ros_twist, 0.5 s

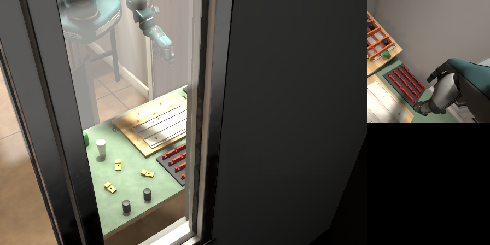R 499 -136 365, 0 2 -100, 93 -36 0, 38, tips 15 10 125, 15 81 125, 6 44 74. Base. Camera 1104 -1374 1257, -29 69 -66, 92 39 1

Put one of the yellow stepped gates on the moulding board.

twist: {linear: {x: -0.061, y: -0.142, z: -0.182}, angular: {x: 0.01, y: -0.01, z: -0.36}}
gripper: {position: 0.039}
thumb: {thumb_x: 0.000, thumb_y: -0.014, thumb_z: 0.001}
index: {index_x: 0.000, index_y: 0.021, index_z: 0.002}
middle: {middle_x: 0.000, middle_y: 0.000, middle_z: 0.002}
cmd_vel: {linear: {x: 0.000, y: 0.000}, angular: {z: 0.000}}
